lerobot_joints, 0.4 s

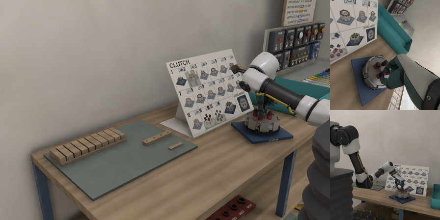R joints 21 4 83 -32 -93 71, 487 -363 96, 0 0 -100, 23 -97 0, 4, tips 14 34 124, 16 60 124, 7 45 63, -10 43 56, -22 41 51. Torso joints 438. Base. Camera -14 593 512, 68 -63 -37, -68 -73 -1
{"j1.pos": 20.8, "j2.pos": 4.5, "j3.pos": 83.3, "j4.pos": -31.5, "j5.pos": -93.0, "j6.pos": 70.5, "grip.pos": 4, "thumb_x.pos": 14.1, "thumb_y.pos": 33.8, "thumb_z.pos": 123.9, "index_x.pos": 16.0, "index_y.pos": 60.5, "index_z.pos": 124.2, "middle_x.pos": 7.0, "middle_y.pos": 45.0, "middle_z.pos": 62.9, "ring_x.pos": -10.2, "ring_y.pos": 42.9, "ring_z.pos": 56.4, "little_x.pos": -22.1, "little_y.pos": 41.4, "little_z.pos": 51.3, "t1.pos": 438.5, "forward.pos": 0.0, "left.pos": 0.0, "turn_left.pos": 0.0}

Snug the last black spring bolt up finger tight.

{"j1.pos": 19.2, "j2.pos": 5.6, "j3.pos": 86.3, "j4.pos": -28.9, "j5.pos": -90.6, "j6.pos": 64.7, "grip.pos": 5, "thumb_x.pos": 15.4, "thumb_y.pos": 33.4, "thumb_z.pos": 123.8, "index_x.pos": 16.1, "index_y.pos": 60.4, "index_z.pos": 124.1, "middle_x.pos": 6.9, "middle_y.pos": 45.1, "middle_z.pos": 63.8, "ring_x.pos": -10.3, "ring_y.pos": 43.2, "ring_z.pos": 56.4, "little_x.pos": -21.5, "little_y.pos": 41.4, "little_z.pos": 52.2, "t1.pos": 438.6, "forward.pos": -0.1, "left.pos": 0.0, "turn_left.pos": 0.0}
